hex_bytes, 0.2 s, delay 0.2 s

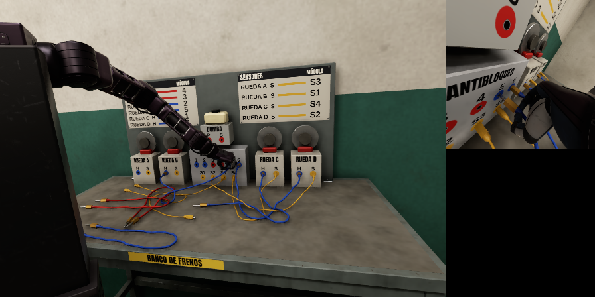R 2 331 1024, 10 94 31, 99 -11 2, 1, tips 15 28 91, 16 45 92, 5 38 52, -8 36 47, -18 35 43. Base. Camera 423, -2 22 97, 100 7 0

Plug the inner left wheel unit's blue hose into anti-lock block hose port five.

80E7F78097C9869872FFF7FC7EB8127FA816813800800800800800800800800800800800800
